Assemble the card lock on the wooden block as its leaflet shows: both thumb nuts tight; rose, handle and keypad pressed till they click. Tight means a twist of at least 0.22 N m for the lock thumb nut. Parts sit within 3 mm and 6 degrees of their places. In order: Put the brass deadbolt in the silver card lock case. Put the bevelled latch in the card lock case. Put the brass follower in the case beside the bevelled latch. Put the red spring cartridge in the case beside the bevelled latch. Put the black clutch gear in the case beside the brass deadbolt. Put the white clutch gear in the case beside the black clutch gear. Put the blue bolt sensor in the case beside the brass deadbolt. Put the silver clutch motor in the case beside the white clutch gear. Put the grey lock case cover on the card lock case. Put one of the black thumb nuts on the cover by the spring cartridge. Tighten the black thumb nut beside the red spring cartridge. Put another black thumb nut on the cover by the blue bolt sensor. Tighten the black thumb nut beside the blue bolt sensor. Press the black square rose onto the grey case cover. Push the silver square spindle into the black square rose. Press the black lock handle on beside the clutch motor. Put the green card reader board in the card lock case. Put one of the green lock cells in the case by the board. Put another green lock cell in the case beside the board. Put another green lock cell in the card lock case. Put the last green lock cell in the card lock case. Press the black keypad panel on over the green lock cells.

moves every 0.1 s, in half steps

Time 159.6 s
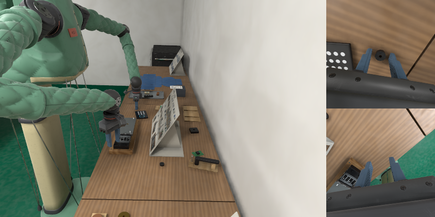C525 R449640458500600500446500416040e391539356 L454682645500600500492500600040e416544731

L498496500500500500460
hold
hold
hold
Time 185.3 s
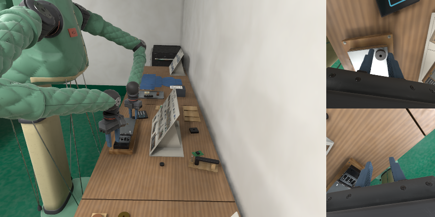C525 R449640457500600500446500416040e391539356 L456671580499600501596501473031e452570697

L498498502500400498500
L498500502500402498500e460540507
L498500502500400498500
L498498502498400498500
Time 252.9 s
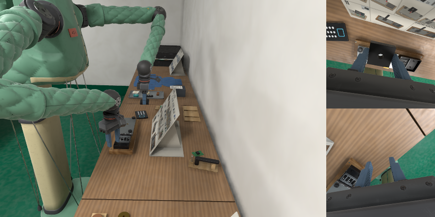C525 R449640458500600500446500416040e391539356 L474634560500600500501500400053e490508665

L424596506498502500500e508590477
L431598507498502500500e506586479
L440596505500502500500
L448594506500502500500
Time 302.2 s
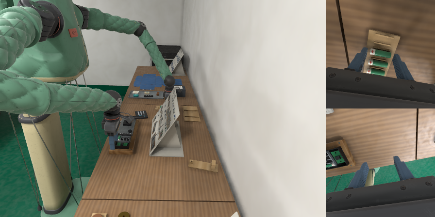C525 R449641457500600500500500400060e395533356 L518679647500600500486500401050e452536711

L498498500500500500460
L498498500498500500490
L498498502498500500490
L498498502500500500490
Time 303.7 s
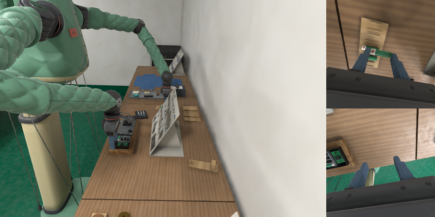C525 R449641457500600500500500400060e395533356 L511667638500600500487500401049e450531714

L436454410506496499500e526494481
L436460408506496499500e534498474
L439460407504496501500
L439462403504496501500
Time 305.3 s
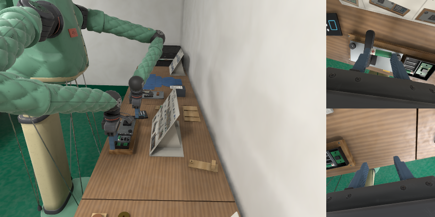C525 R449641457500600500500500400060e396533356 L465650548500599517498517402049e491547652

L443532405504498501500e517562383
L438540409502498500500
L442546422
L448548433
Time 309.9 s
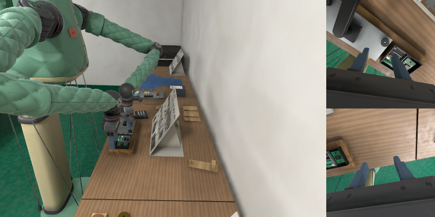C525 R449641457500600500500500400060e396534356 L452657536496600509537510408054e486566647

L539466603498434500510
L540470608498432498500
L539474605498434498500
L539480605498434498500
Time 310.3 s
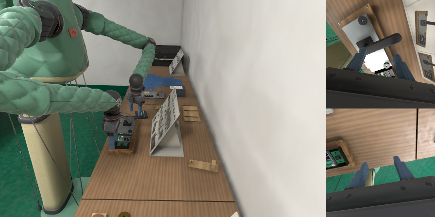C525 R449641457500600500500500400060e396533356 L463650561494600504582507443064e473562677

L538484607500436498500
L540490612500434498500e428470600
L540496610498434498500
L540506608500436498500
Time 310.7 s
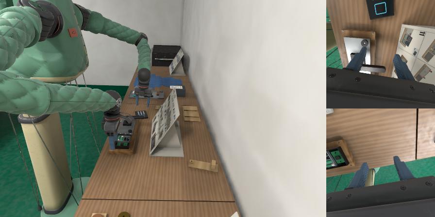C525 R449641457500600500500500400060e396533356 L472649585494600500599506489064e456556701

L538516609500436498500
L540524610501434496500
L541532606501434496500e435488551
L543540604501432496500e448490537
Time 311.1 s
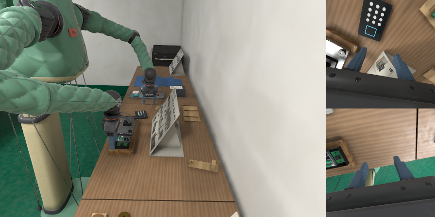C525 R449641457500600500500500400060e395533356 L482655608496600498592504539064e439553716

L546542599500434498500
L551542595502434498500
L559542595503434496500
L564540592503434496500
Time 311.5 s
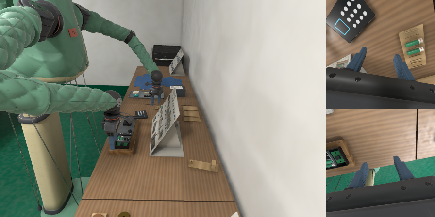C525 R449641457500600500500500400060e396533356 L494665629498600498562503579064e430553721

L566538590502434498500
L562534577502440498500e505510493
L558532566502446498500e512510490
L545528551502458498500
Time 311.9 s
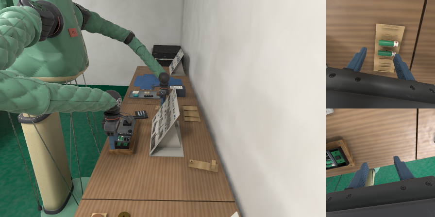C525 R449641457500600500500500400060e396533356 L508673645499600499522501598064e429554721

L528524534502470498500
L513512517502484498500
hold
hold
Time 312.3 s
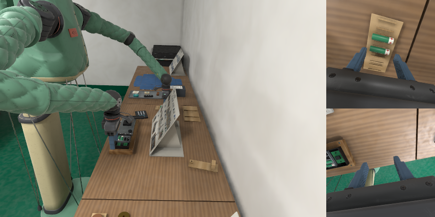C525 R449641457500600500500500400060e395533356 L511676648500600500512500599064e429556720

hold
hold
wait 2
L500496498
hold
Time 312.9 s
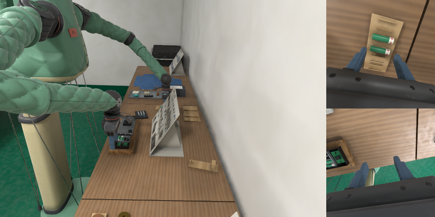C525 R449641457500600500500500400060e396533356 L511675648500600500512500599064e429556720

hold
hold
L494510501
L490520500500502500500
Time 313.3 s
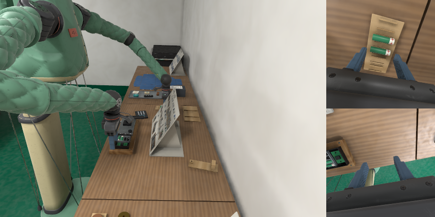C525 R449641457500600500500500400060e395533356 L511677648500600500512500599064e429557720

L492514498
L496506499
hold
hold
L500496500500500500460
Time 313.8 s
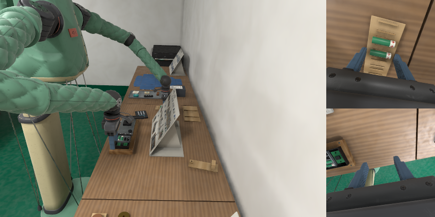C525 R449641457500600500500500400060e396533356 L510679648500600500513500599064e429558720

L500498500500500500460
L498498500500500500460
L498498502500500500460
L498498502500500500490
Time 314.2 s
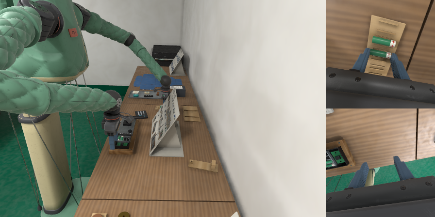C525 R449641457500600500500500400060e395533356 L510679648499600500513500599049e430558720

L498498500498500500490
L498496500498500500490
hold
hold
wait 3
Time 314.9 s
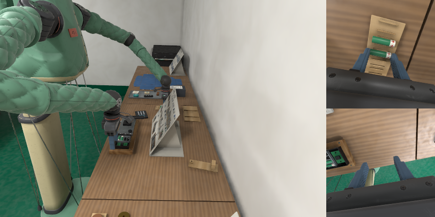C525 R449641457500600500500500400060e395533356 L510679648499600499513501599049e429558720

L498484500
L494470497500502498500
L478454486500518500500
L459446468498536502500
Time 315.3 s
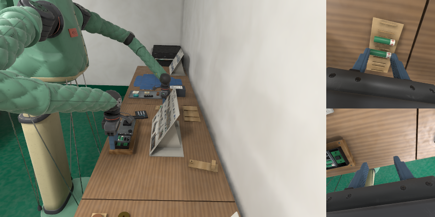C525 R449641457500600500500500400060e395533356 L508673646500600499519501598049e428555722

L441446446496552501500
L427450425496564501500e506482503
L425456414498566502500
L434460410497566504500
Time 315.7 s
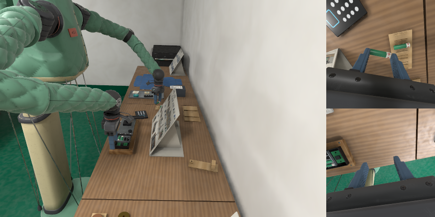C525 R449641457500600500500500400060e395533356 L494662631499600497560503580049e427551723

L441466405497566506500
L448466398497566506500e553512467
L455466394497566506500e568512456
L462468393497566506500e575514447
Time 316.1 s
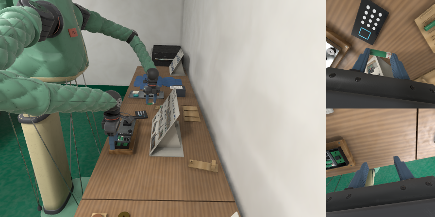C525 R449641457500600500500500400060e396533356 L483655609494600497591507541049e437553717

L469472388497566504500e586516433
L473476389499566504500
L475476389499566504500
L475478387499566504500
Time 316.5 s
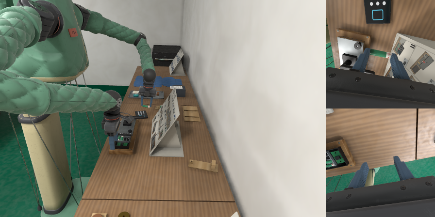C525 R449641457500600500500500400060e396533356 L476650584490600501599510491049e455557701

L477484390501564504500e596510394
L477490390501566504500
L475494387501568504500
L469502388503566505500
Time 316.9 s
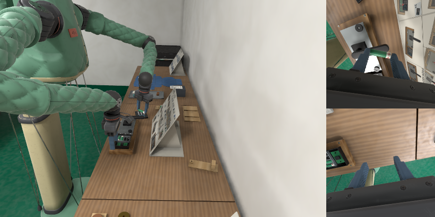C525 R449641457500600500500500400060e396533356 L471648559489599508581514443049e475559676

L463510395504564503500
L455520396502566502500
L449532405502566502500
L448542412504564501500
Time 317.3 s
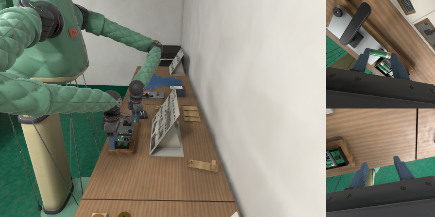C525 R449641457500600500500500400060e396533356 L462653536492599515544517412049e487563647

L449548425504560501500
L451550438502556500500
L460544456500540500500
L473532472500526500500
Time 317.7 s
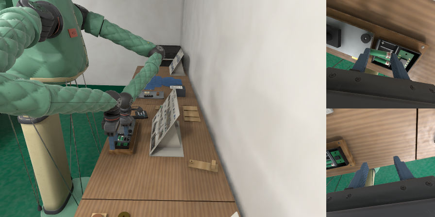C525 R449641457500600500500500400060e396534356 L453663523498598519508520402049e490568624

L486516487
L494504499
L496498501500500500500
L498498502
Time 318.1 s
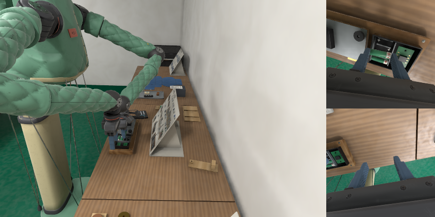C525 R449641457500600500500500400060e396534356 L450667520500598520500520402049e490569621

hold
L498504502
L498512502
L500514502
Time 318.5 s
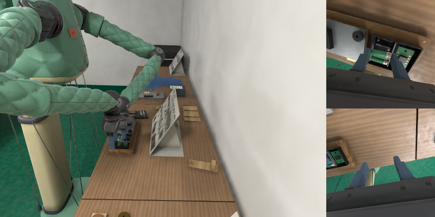C525 R449641457500600500500500400060e396534356 L450668520500598520500520402049e489570620

L500514502
L500512502
L498510502
L498506502
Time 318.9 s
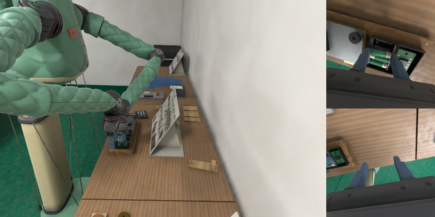C525 R449641457500600500500500400060e396534356 L450671520500598520500520402049e489572620

L498500502500502500500
L498498500
hold
L498498500494500499500
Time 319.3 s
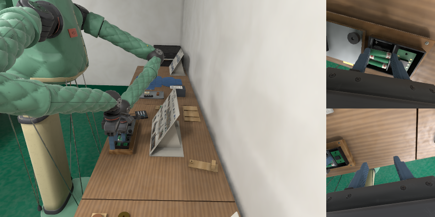C525 R449641457500600500500500400060e396534356 L450672520500598520499520402049e489572620

L498500500490500500500
L498500500488500500500
L498500500488500500500
hold
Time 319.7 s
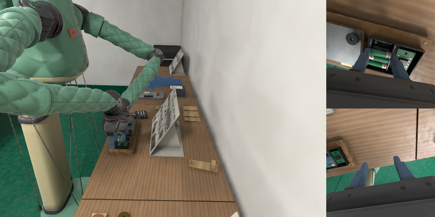C525 R449641457500600500500500400060e396534356 L450672520500599513500513401049e488573624

L498498500
hold
hold
L498498500498500500514
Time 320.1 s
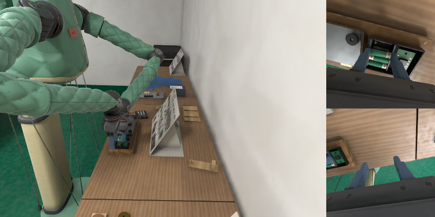C525 R449641457500600500500500400060e396534356 L450672520500599512500512401049e488573625

L498498500498500500505
hold
hold
L498494502
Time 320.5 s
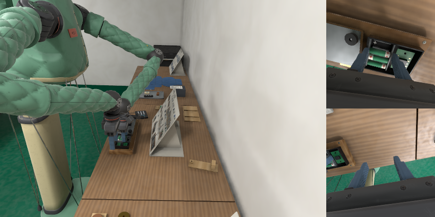C525 R449641457500600500500500400060e396534356 L450672520500599512500512401054e488573625

L498476502
L499454506
L507442528
L520442553498502500500
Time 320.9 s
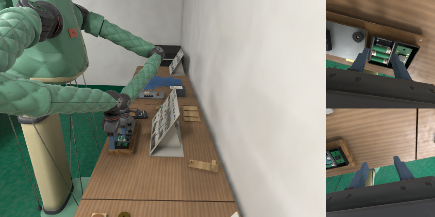C525 R449641457500600500500500400060e396534356 L451664522500599511499511401054e489568628

L531446581
L536454599498502500500
L540460610498504500500
L540468610498504502510
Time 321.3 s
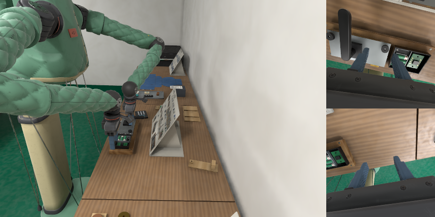C525 R449641457500600500500500400060e396534356 L459654542501600509497509400054e489555651

L543474614498502502500
L545482615496502499500e462442613
L545490615496504499500
L543498614
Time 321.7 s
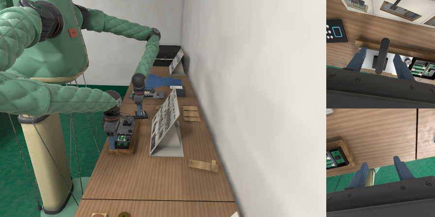C525 R449641457500600500500500400060e396533356 L469651563501600506495506400064e480543677

L541508614498502500500
L541516614498504500500
L540522612498504502500
L543528612498504500500e444476569
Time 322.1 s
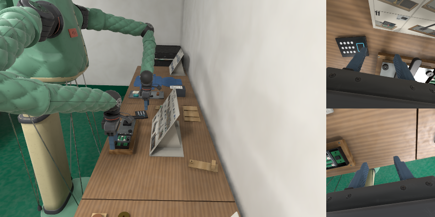C525 R449641457500600500500500400060e396533356 L479654591500600504492504400064e467537697

L541532612496502499500e448478557
L541534612496502499500
L542532610498504500500
L542532610498504500500e445506544
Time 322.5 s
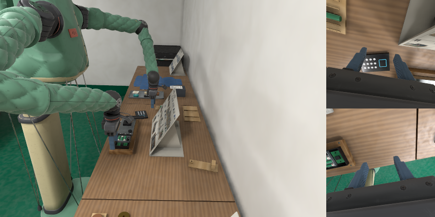C525 R449641457500600500500500400060e395533356 L489662615500600502490502401064e454533710

L542532608498502500500e443518540
L540534608498502500500
L539536601498502500500
L534534588
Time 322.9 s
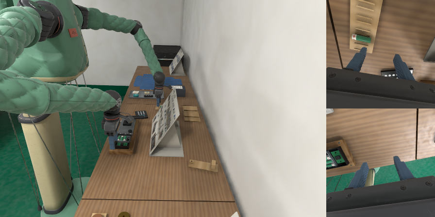C525 R449641457500600500500500400060e395533356 L499670638499600500488500401064e443535718

L526530568
L520524547
L508512524
hold
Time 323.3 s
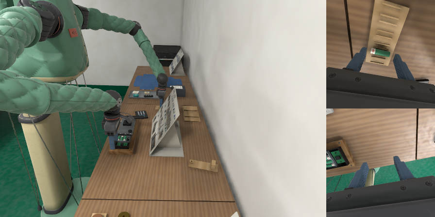C525 R449641457500600500500500400060e395533356 L504675649499600500488500401064e441536719

hold
L498496500
L498498500
L494510499500502500500
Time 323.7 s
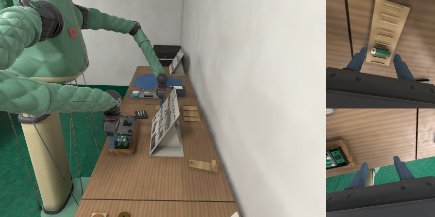C525 R449641457500600500500500400060e395533356 L504676649500600500488500401064e441536719

L492520498500504500500e517510487
L494516499e517508487
hold
hold
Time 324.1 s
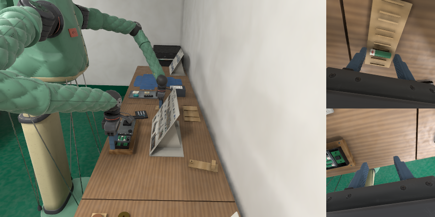C525 R449641457500600500500500400060e396533356 L503679649500600500486500401064e442537718

L498498500500500498460
L498498500500500498460
L498498502500500500460
L498498502500500500490
